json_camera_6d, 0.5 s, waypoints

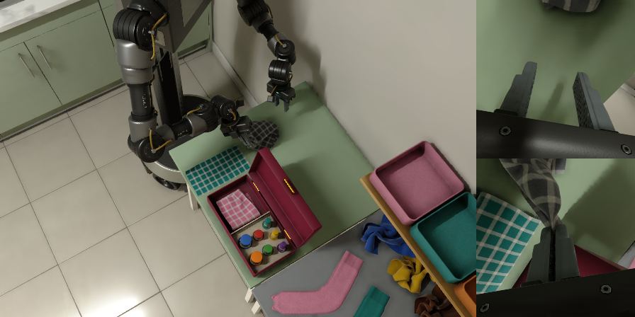R 34 -66 1815, 44 58 69, 89 -14 -44, 3. L 181 -219 1935, 11 55 83, -74 -51 44, 40. Base. Camera 1753, 3 -40 -91
{"right": {"position": [0.034, -0.066, 1.815], "rotation": [0.159, -0.804, 0.573, 0.886, -0.140, -0.441], "gripper": 0.003}, "left": {"position": [0.181, -0.219, 1.935], "rotation": [-0.665, 0.661, -0.347, -0.738, -0.513, 0.438], "gripper": 0.040}, "base": [0.000, 0.000, 0.000]}

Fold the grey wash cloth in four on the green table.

{"right": {"position": [0.034, -0.066, 1.815], "rotation": [0.159, -0.804, 0.572, 0.886, -0.139, -0.442], "gripper": 0.002}, "left": {"position": [0.172, -0.182, 1.929], "rotation": [-0.820, 0.515, -0.250, -0.567, -0.672, 0.475], "gripper": 0.040}, "base": [0.000, 0.000, 0.000]}
